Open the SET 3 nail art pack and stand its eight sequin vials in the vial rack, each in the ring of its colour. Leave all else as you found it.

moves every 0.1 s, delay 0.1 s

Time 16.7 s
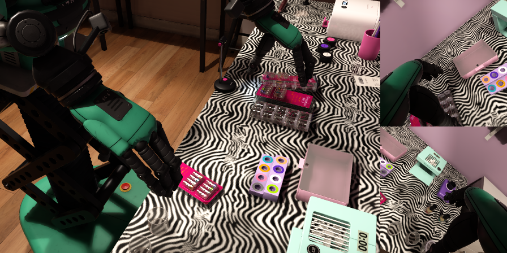C541 R481594337500600500593500464096t515488623i521606624m504606625r487607622l472604602e376540323 L546604413500600500407500536096t515512623i521394624m504394625r487393622l472396602e501581501

hold
R503504503
R507511507
R513521513
R517529518
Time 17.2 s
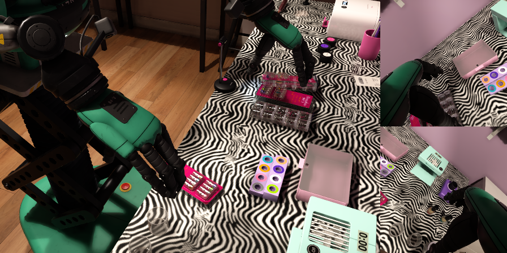C541 R484599340500600500593500464096t515488623i521606624m504606625r487607622l472604602e381533323 L546604413500600500407500536096t515512623i521394624m504394625r487393622l472396602e501581501

R520534521
R521535522
R521534523
R521534524
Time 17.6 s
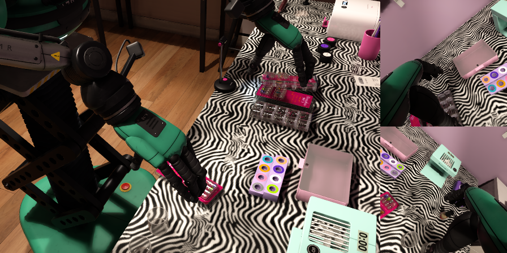C541 R491612348499600500593501464096t515488623i521606624m504606625r487607622l472604602e395526325 L546604413500600500407500536096t515512623i521394624m504394625r487393622l472396602e501581501

R521534524
R521534524
R519530520
R515523514
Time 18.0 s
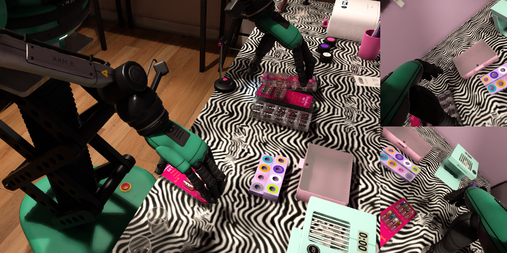C541 R500626358499600500593501464096t515488623i521606624m504606625r487607622l472604602e416528328 L546604413500600500407500536096t515512623i521394624m504394625r487393622l472396602e501581501

R509513507
R503505502 L499499500
hold
R500499500
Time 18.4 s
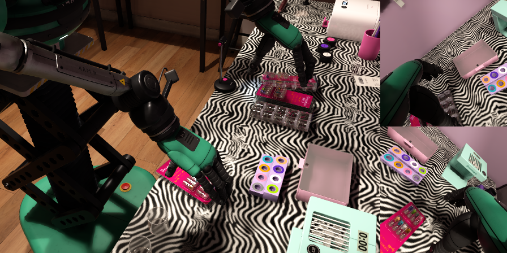C541 R503631361500600500593500464096t515488623i521606624m504606625r487607622l472604602e424532330 L546604413500600500407500536096t515512623i521394624m504394625r487393622l472396602e501581501

hold
R501500500499498499500t500506501i500494501m500494500r500494500l500496502
R502501499498495498500t500511501i500489501m500488500r500488500l500491504
R504502498497491496500t500511501i500488501m500488500r500488500
R505503497496488495500t500512500i500488500m500488500r500488500
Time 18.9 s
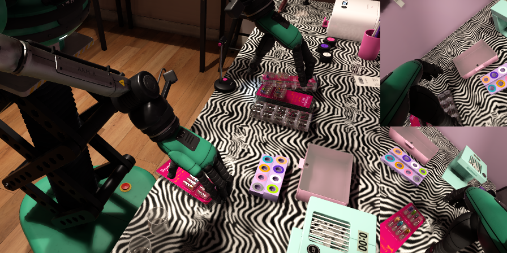C541 R504631361501600499594499467091t515494624i521599625m504600625r488600622l472600605e424532330 L546604413500600500407500536096t515512623i521394624m504394625r487393622l472396602e501581501

R506503496496486494500t500512500i500489500m500488500r500488500l501494503
R506503496496486493500t500512500i500489500m500488500r500488500l501490503
R506504496495486493500t500512500i500489500m500488500r500488500l501485502
R506504496495486493500t500511500i500489500m500488500r500488500l500486501
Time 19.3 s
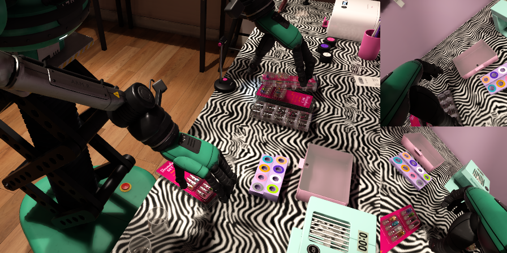C541 R507633359512599493599488489057t515510624i521583626m504583625r488583622l473588609e421536327 L546604413500600500407500536096t515512623i521394624m504394625r487393622l472396602e501581501

R506504496496485493500t500510500i500488500m500488500r500489500l500489500
R506504496496485493500t500509500i500494500m500495500r500495500l500495500
R506504495495486493500t500502500i500496500m500496500r500496500l500496500
R506503496495486493500t500503500l500497500e493509496
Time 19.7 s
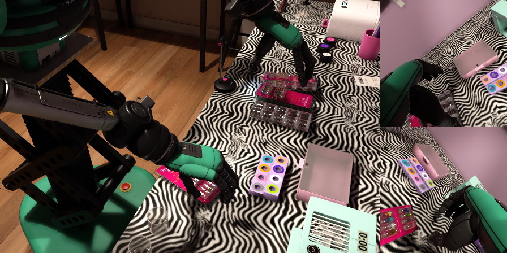C541 R510635358522597491597479508034t515521624i521571626m504571625r488572622l473575609e418540325 L546604413500600500407500536096t515512623i521394624m504394625r487393622l472396602e501581501

R505503496496486494500t500502499i500496499
R505504497496486494500t501509498i500494499m500497499e495511497
R505505496496486493500t500501500i500501500m500500499l500499500e494515496
R506503496495486493500i500502501m500501500e495511497
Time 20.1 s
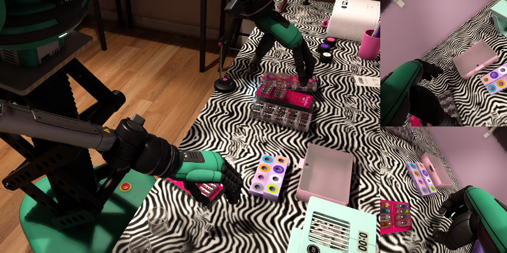C541 R513636356534594490590471532025t516527623i521566625m504568625r488570622l473572609e415546323 L546604413500600500407500536096t515512623i521394624m504394625r487393622l472396602e501581501

R506503495495487494500e501506500
R506502496496487494500i500501500
R504504497496487494500
R505504497496487494500
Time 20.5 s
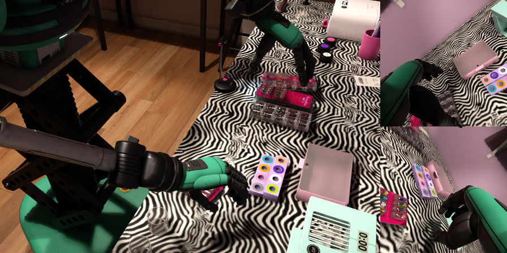C541 R516638354544589492579466551029t515525624i521569626m504570625r488570622l473572609e417548323 L546604413500600500407500536096t515512623i521394624m504394625r487393622l472396602e501581501

R507504496496486494500
R507505496495485494500e523492509
R506505497496485494500e533485516
R505504498497488495500e535483520
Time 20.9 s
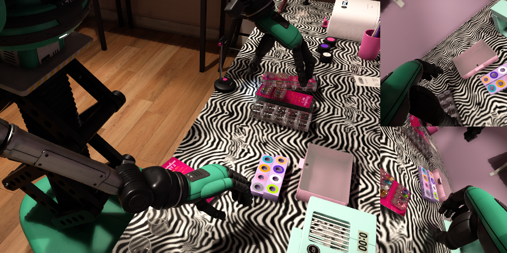C541 R519640353553584496563463568030t515525624i521569625m504570625r488570622l473572609e426545327 L546604413500600500407500536096t515512623i521394624m504394625r487393622l472396602e502582501

R505499498497492496500e531485520
R501501498
hold
R500499499500500500500
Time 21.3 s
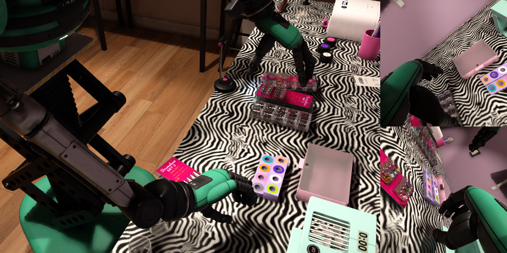C541 R520640352557582499555463575030t515525624i521569625m504570625r488570622l473572609e434541333 L546604413500600500407500536096t515512623i521394624m504394625r487393622l472396602e501582501

hold
hold
hold
Li499500500m500508500r500502501
Li497500500m500530494r500525500l501510505
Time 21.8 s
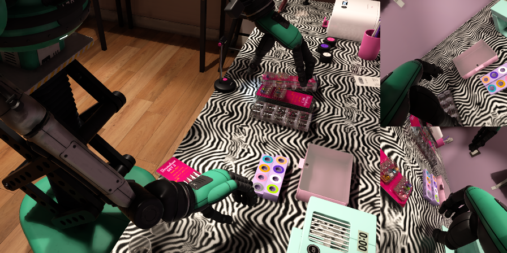C541 R521640352557582499555463575030t515525624i521569625m504570625r488570622l473572609e434541333 L546604413500600500407500536096t515512623i521394624m504394625r487393622l472396602e501582501

Li495500500m501553474r501555484l504540505
Li495500500m502551453r502559458l507562483
Lm502530457r502538446l506552456
Lr501512463l503524456
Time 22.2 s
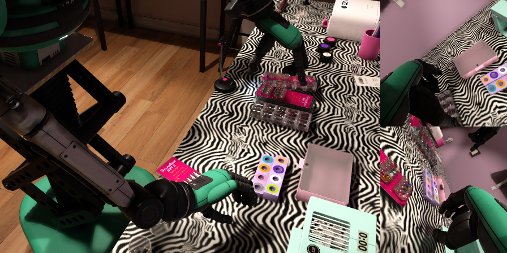C541 R521640352557582499555463575030t515525624i521569625m504570625r488570622l473572609e434541333 L546604413500600500407500536073t515512623i516395624m505453589r489455593l477451598e501582501

Lr501501485l500502474
Lm500500498r501500496l500499494
Ll501500498
Rt500498501i500502501m500499500 Ll501500498
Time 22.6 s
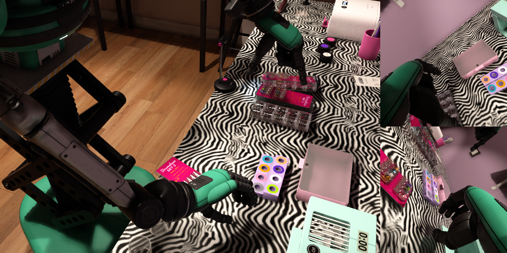C541 R521640352557582499555463575030t515525624i521569625m504570625r488570622l473572609e434541333 L546604413500600500407500536072t515512623i515395624m506457574r490460567l479462562e501582501

Rt500490502i499512502m500490494r500494497l500498500
Rt500477501i497523501m501478477r501480484l503484494
Rt500470499i495530498m502478462r502471464l507469477
Rt500474497i495522497m502488461r502479456l506470459
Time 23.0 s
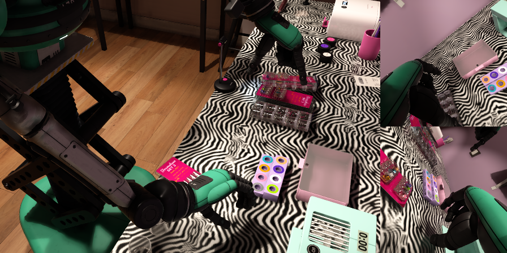C541 R521640352557582499555463575045t515509626i519587627m505552610r488555611l474561606e434541333 L546604413500600500407500536072t515512623i515395624m506456574r491460566l479461560e501582501

Rt500484497i497513497m501495474r501491465l503486460
Rm500499489r501500481
Rm500499495l500501493
Rr500501497l500500498
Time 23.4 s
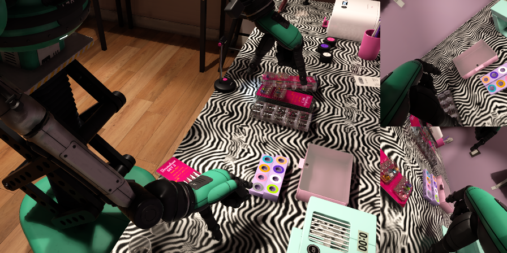C541 R521640352557582499555463575071t515488623i515604624m506544576r490540568l479539562e434541333 L546604413500600500407500536072t515512623i515395624m506456574r491460566l479461560e501582501

Rr500500498l500500498
hold
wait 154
R495499505499500501500t500502501i500498501 L497501497500504500500t500498501i500506502
R490498511497500502500t500507501i500495501e486498492 L493504494500508499500t500493502i500513502
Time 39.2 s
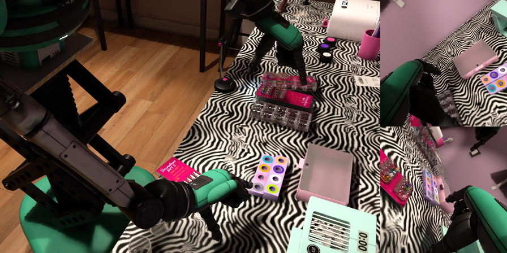C541 R520640352557582499555463575071t515488623i515604624m506544574r490540566l478539560e433540333 L546604413500600500407500538071t515512623i515396624m506456574r491460566l479461560e501582501

R484496517496501502500t500511501 L490507490500513499500t500488501i500516501
R479494522495501502500t500507501i500494500 L487508486500517499500t500487501i500512500
R476494525495501503500i500495500 L486509485500519499500i500503500
R476495525495500504500e484491496 L486509486500519499500i500502500
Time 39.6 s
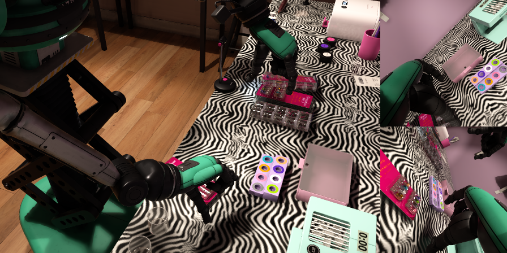C541 R511638360554584492557470576057t515498626i515595625m506544574r490540566l478539560e424539328 L541607407502600500418501558049t515498626i515412626m506456574r491460566l479461560e501583501

R477495526495500504500t500500499 L486510486500519499500i500502500
R478497527494500504500t500499500i500497500 L487510486500519499500t500498498
R480504528492501505500t500507501i500491501m500500498r500500499l501500498e519481515 L487511486500518499500t500501500i500504500
R483511527491502506500t500501500i500499500m500499500r499500500l500500499e529483521 L488509485500518499500t500489500i501515499m500500498r500500498l500500498
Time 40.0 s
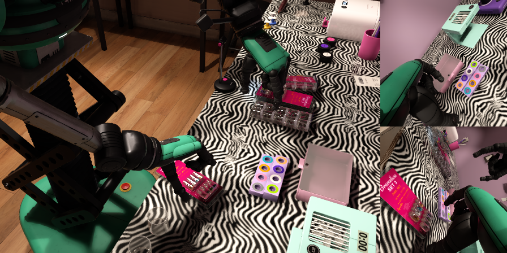C541 R503637370550585486559479578056t515497625i515593625m506544574r490540566l478539560e423534329 L537611402503600501435502576045t515495625i515414626m506456574r491460566l479461560e500584501

R484515526490502507500t500507501i500496501m500500499r500500499l500500499e529492520 L487510485500519499500t500497500i500499500m500500501r499500500l500499500
R486515525490502507500t500498499i500506499m500500501r500500501l500500501e521504512 L486509485500519499500t500491500i500505500m500500499r500500499l500500499
R488512521492502506500e512510504 L485508485500519499500t500503499i499492500m500500501r500500501l500500501
R491508515494501504500t500497499e506511500 L486509485500519500500i500495500
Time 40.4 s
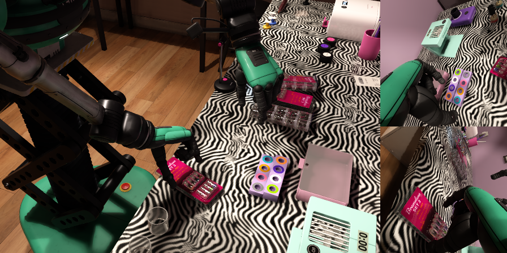C541 R496643380541587472562495578051t515501625i515591626m506544574r490540566l479539560e434531336 L531615395505600500458502591036t515489625i515420626m506456574r490460565l479461559e500585498

R495504508 L486509485500519500500
L486509486500518499500t500502500
L486508485499518499500
L486509486500519499500
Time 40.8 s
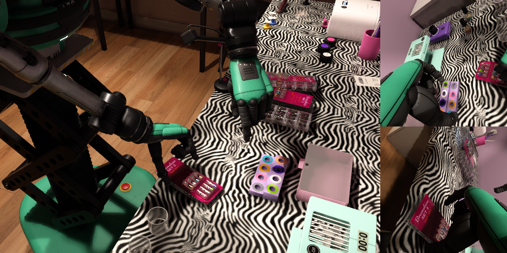C541 R494645383539586469563500578055t515499624i515595625m506544574r490540566l479539560e435534336 L525619389506600499484502599043t515493624i515414626m506456574r490460566l479461560e500587494

L486509486500519499500
L486509486500518499500e498498485
L486510486500518499500
L486509486500519499500
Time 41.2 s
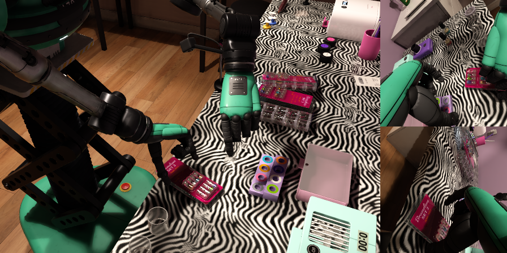C541 R494645383539586469563500578055t515499624i515595625m506544574r490540566l479539560e435533336 L519624382507600497515502599043t515493624i515414626m506456574r490460566l479461560e499587486

L486511486500519499500
L487510486500519499500
L487510485500519499500
L487511485500518499500
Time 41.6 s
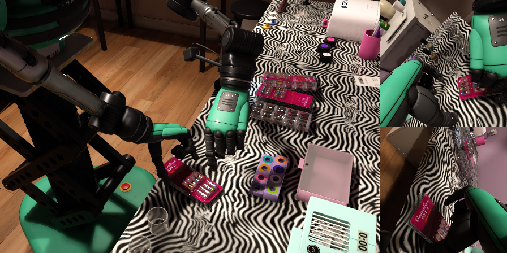C541 R494645383539586469563500578055t515499624i515595625m506544574r490540566l479539560e435534336 L514628375507600496542501591043t515493624i515414626m506456574r490460566l479461560e496587477

L489518487500517499500
L491525490500515500500
L494526494500511500500
L497522497500507499500
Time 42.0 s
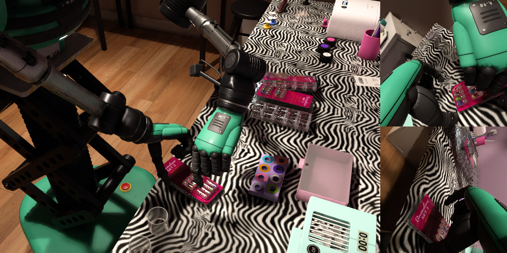C541 R494645383539586469563500578055t515499624i515595625m506544574r490540566l479539560e435534336 L510636371506600495559501580043t515493624i515414626m506456574r490460566l479461560e493587469

L498513499
hold
L500500500
hold
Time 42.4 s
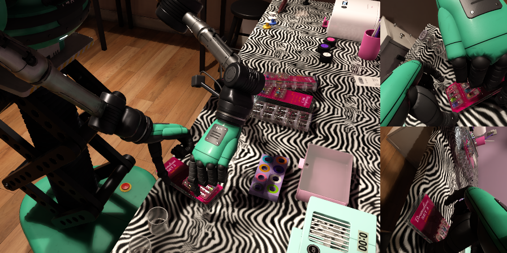C541 R494645383539586469563500578055t515499624i515595625m506544574r490540566l479539560e435534336 L509641370507600494563500578043t515493624i515414626m506456574r490460566l479461560e491588466

hold
R499501501e499503498 L500501500
R499503501e498507496 L500504501
R499506501e498510495 L500507501
R499509501e498513495 L499511501
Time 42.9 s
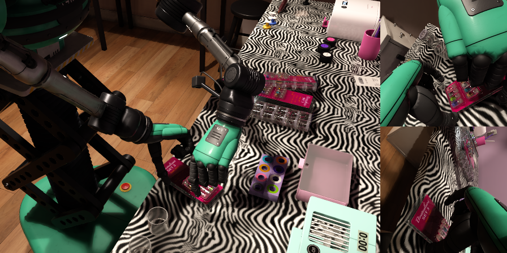C541 R494646383539587469563500578055t515499624i515595625m506544574r490540566l479539560e435536335 L510642371507600494563500578043t515493624i515414626m506456574r490460566l479461560e491589466

R499509501e498513495 L500511501
R500507501e498512496 L500508500
R498508501e497512495 L499510501
R500503500e497507496 L500505499500500500500
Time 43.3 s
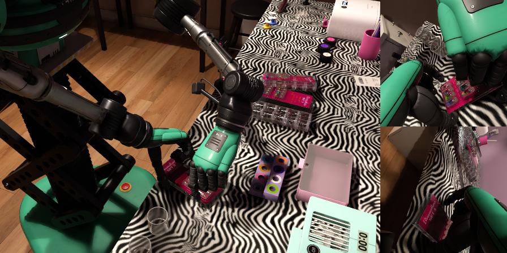C541 R494650384539587469563500578055t515499624i515595625m506544574r490540566l479539560e434541333 L509647371507600494563500578043t515493624i515414626m506456574r490460566l479461560e490590465

R500502500 Le501501499
hold
hold
hold
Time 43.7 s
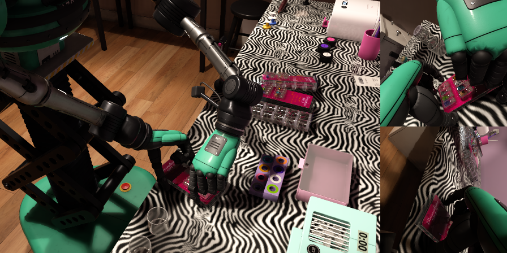C541 R494650383539586469563500578055t514499624i515595625m506544574r490540566l479539560e434542333 L510648371507600494563500578043t515493624i515414626m506456574r490460566l479461560e490590465

Rt501501500
Ri500499501
Rt501506500i500492500 Lt500494500i500505500
Rt501512500i500487500 Lt500489500i500510500
Rt501513500 Lt500488500i500511500
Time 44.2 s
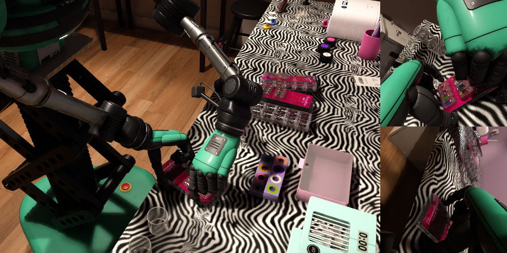C541 R494650384539586469563500578051t514501624i514591625m506544574r490540566l479539560e434542333 L509648371507600495563500578039t515490624i515416626m506456574r490460566l479461560e490590465

Rt502502500i501498500 Lt500497500i500503500
Rt502513500i501488500m500500499r500500498l500500498 Lt500495499i500505499m500500498r500500498l500500498
Rt503523498i503477498m500500497r500500497l501500497 Lt501492499i501508499m500500497
Rt503531496i503470495r500500497 Lt501490499i501510499m500500497r500500497l500500497
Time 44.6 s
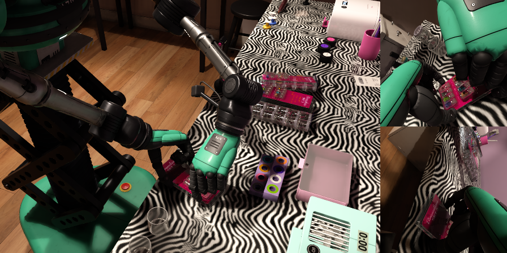C541 R494650384539586469563500578041t513508624i514584625m506544574r490540566l479539560e434542333 L509648371507600494563500578033t515486624i515420626m506456574r490460566l479461559e490590465

Rm500500497r500500497l501501497 Lt501489499i501510499m500500497
Rt503531495i503471494m500500497r500500497 Lt501488499i501511499r500499498l501499498
Rt504531494m500500497r500500497l500500498 Lt501487498i501512498m500500498r500499498
Rm500500497r500500497l500500498 Lt501486498i501514498m500500498l500499498
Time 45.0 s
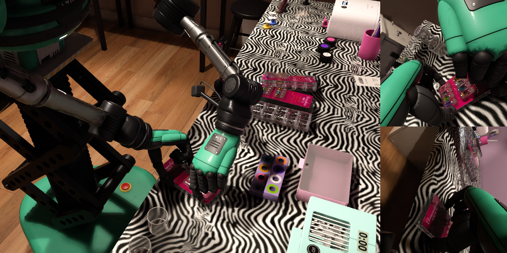C541 R494650384539586469563500578037t513510624i514581625m506544569r490540561l479540556e434542333 L509647371507600494563500578028t515483624i515424625m506456570r490460562l479460556e490590465

Lt501485497i501516497r499499498
Rm500500497r500501497l500501498 Lt501483497i502517497m500500498
Rt503528495i503472495m500500497l500501498
Rt503526496i503474496m500500497l500501498 L500501500t501481496i502519496r500500499l500500499
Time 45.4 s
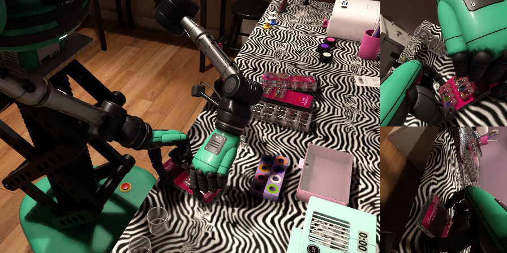C541 R494650384539586469563500578037t513510624i514582625m506544565r490541557l478541552e434542332 L509647371507600494563500578028t515482624i515424625m506456567r490459560l478460555e490590465

Rt503524497i503476496m500501498r500501499 L500500500t501480496i502521496m500499499r500500498
R500501500t503522497i503478497m500501498l500501499 L500499500t502478496r500499498l501499499
Rt503521497i503479497r499501499 L500498500t502477495i503523495m500500499l501499499
Rr499501499 L500497500
Rr499501499 L500496500t502475494i503525494m500500498r500500499l500500499
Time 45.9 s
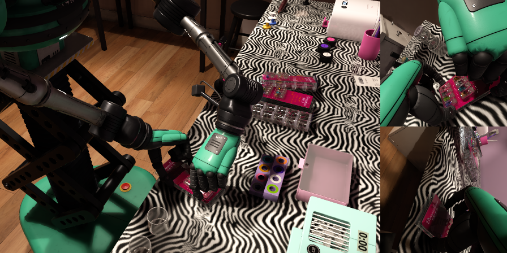C541 R494650384540586469563500578038t514510624i514582625m506545563r490542556l478542551e434542332 L509647371507600494563500578027t515482624i515423626m506456566r490458558l479459553e490590465

Rt503524497i503477496r500502499 L500496500i502526493
Rt503525497i503475496 L500496500t502473493i503527493r500499499l500500499
Rt503526497r500501500 Lt502472492i503528492r500499499
Rt503526496
